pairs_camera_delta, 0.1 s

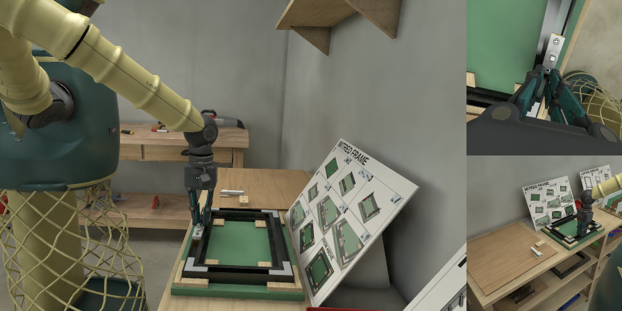R -86 162 812, -2 97 25, -100 -4 5, 14. Camera 1294, 3 -97 -25

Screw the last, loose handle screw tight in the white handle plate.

position x=-9 y=+0 z=-2 rotation rx=+0.5 ry=-24.8 rz=-6.3
